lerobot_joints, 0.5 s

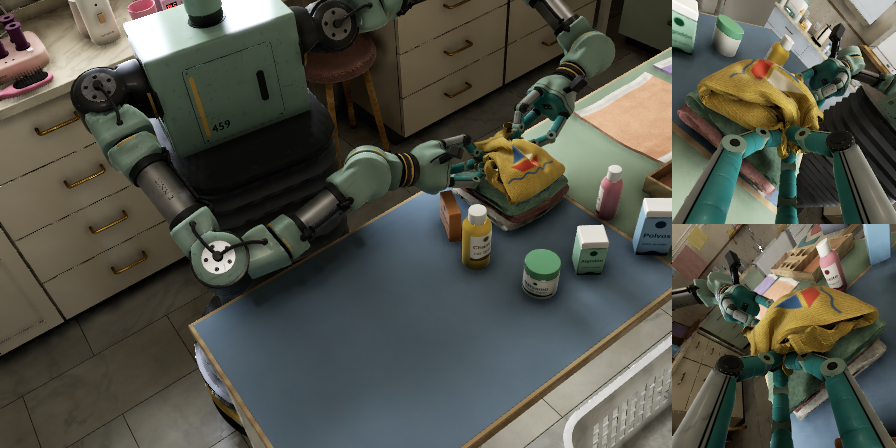R joints 64 -7 -83 97 -144 39 -11, 355 355 912, 2 94 -34, 34 -33 -88, 4, tips 0 -10 144, 5 6 143, -11 2 144. L joints 29 99 -61 87 -29 89 -165, 340 453 909, 30 -89 -34, -22 -41 89, 6, tips 0 11 144, 4 -7 143, -13 -1 144. Torso joints 276. Base. Camera 1124 -199 1704, -68 23 -70, 43 89 -12
{"right_j1.pos": 63.7, "right_j2.pos": -6.6, "right_j3.pos": -82.5, "right_j4.pos": 97.2, "right_j5.pos": -143.7, "right_j6.pos": 39.5, "right_j7.pos": -11.5, "right_grip.pos": 3, "right_thumb_x.pos": 0.0, "right_thumb_y.pos": -10.1, "right_thumb_z.pos": 143.8, "right_index_x.pos": 5.3, "right_index_y.pos": 5.8, "right_index_z.pos": 143.0, "right_middle_x.pos": -11.4, "right_middle_y.pos": 1.7, "right_middle_z.pos": 144.0, "left_j1.pos": 28.5, "left_j2.pos": 98.7, "left_j3.pos": -61.3, "left_j4.pos": 87.2, "left_j5.pos": -29.4, "left_j6.pos": 88.8, "left_j7.pos": -164.9, "left_grip.pos": 4, "left_thumb_x.pos": 0.0, "left_thumb_y.pos": 11.4, "left_thumb_z.pos": 143.7, "left_index_x.pos": 4.4, "left_index_y.pos": -7.1, "left_index_z.pos": 142.6, "left_middle_x.pos": -13.1, "left_middle_y.pos": -1.0, "left_middle_z.pos": 144.4, "t1.pos": 276.0, "forward.pos": 0.0, "left.pos": 0.0, "turn_left.pos": 0.0}

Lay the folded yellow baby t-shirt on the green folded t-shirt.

{"right_j1.pos": 63.7, "right_j2.pos": -5.2, "right_j3.pos": -82.4, "right_j4.pos": 98.9, "right_j5.pos": -143.6, "right_j6.pos": 39.9, "right_j7.pos": -11.5, "right_grip.pos": 21, "right_thumb_x.pos": 0.0, "right_thumb_y.pos": -22.8, "right_thumb_z.pos": 146.5, "right_index_x.pos": 20.5, "right_index_y.pos": 11.2, "right_index_z.pos": 146.4, "right_middle_x.pos": -20.2, "right_middle_y.pos": 11.5, "right_middle_z.pos": 146.4, "left_j1.pos": 28.4, "left_j2.pos": 98.4, "left_j3.pos": -61.4, "left_j4.pos": 85.1, "left_j5.pos": -30.5, "left_j6.pos": 91.3, "left_j7.pos": -166.2, "left_grip.pos": 23, "left_thumb_x.pos": 0.0, "left_thumb_y.pos": 23.2, "left_thumb_z.pos": 147.5, "left_index_x.pos": 20.3, "left_index_y.pos": -11.5, "left_index_z.pos": 146.3, "left_middle_x.pos": -23.4, "left_middle_y.pos": -15.6, "left_middle_z.pos": 146.6, "t1.pos": 276.0, "forward.pos": 0.0, "left.pos": 0.0, "turn_left.pos": 0.0}
